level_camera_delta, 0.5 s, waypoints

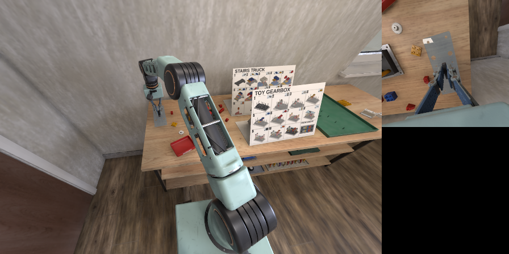R -205 537 614, 0 100 0, -97 0 -26, 11. Base. Head -8 48. Camera 605, 0 74 67, 100 0 0

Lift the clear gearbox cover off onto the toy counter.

R500508501500500500489 E501499
